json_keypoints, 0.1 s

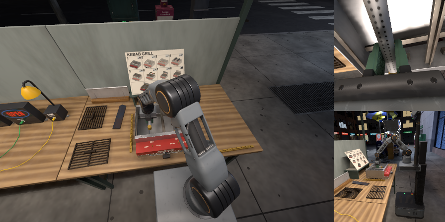R 492 198 156, 0 0 -100, -6 -100 0, 21. Base. Head -8 50. Camera 16 155 802, 64 -9 -77, -14 -99 0
{"arm": {"points": [492.2, 198.4, 276.3, 493.3, 218.9, 156.3, 490.7, 177.8, 156.3]}, "base": [0.0, 0.0, 0.000], "head": [-0.142, 0.873]}

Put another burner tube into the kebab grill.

{"arm": {"points": [493.4, 193.5, 241.7, 493.5, 203.6, 121.7, 493.2, 183.3, 121.8]}, "base": [-0.1, 0.0, 0.000]}
